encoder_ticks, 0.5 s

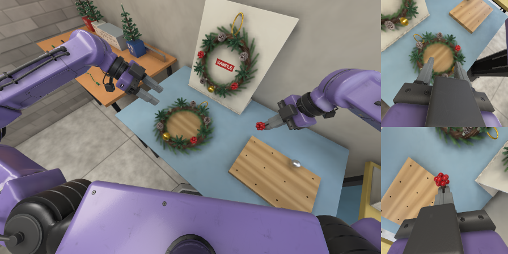R joints 130 81 64 127 -36 -97 -32, 397 -241 177, 5 34 -94, 95 27 15, 4. L joints 119 74 75 115 -20 -81 -29, 437 176 236, 1 -70 -71, -100 -1 1, 52. Torso joints 633. Base. Camera 117 9 573, 51 7 -86, 13 -99 0
3529,2969,2772,3494,1638,950,1679,4,3399,2891,2898,3362,1818,1122,1720,52,633,0,0,2048

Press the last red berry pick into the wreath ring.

3477,2870,2782,3485,1705,1233,1682,2,3416,2792,2928,3411,1771,1228,1809,48,632,0,0,2048
